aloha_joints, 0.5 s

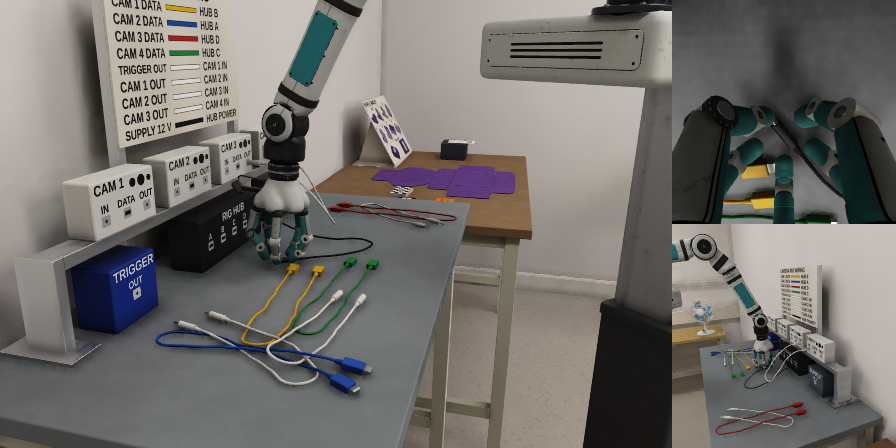R joints -43 73 80 7 24 142, 480 412 22, 1 8 -100, -25 -97 -8, 39, tips 0 -28 146, 27 -9 146, 16 22 146, -16 22 146, -27 -9 146. Torso joints 930. Base. Camera -516 817 401, 85 -45 -29, -47 -88 0
[-0.754, 1.269, 1.393, 0.114, 0.417, 2.472, 0.25, 0.000, -0.028, 0.146, 0.027, -0.009, 0.146, 0.016, 0.022, 0.146, -0.016, 0.022, 0.146, -0.027, -0.009, 0.146, 0.930, 0.000, 0.000, 0.000]

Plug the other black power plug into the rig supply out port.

[-0.755, 1.287, 1.377, 0.115, 0.415, 2.472, 0.20, 0.000, -0.023, 0.146, 0.023, -0.008, 0.145, 0.014, 0.019, 0.146, -0.014, 0.020, 0.146, -0.023, -0.008, 0.145, 0.930, 0.000, 0.000, 0.000]
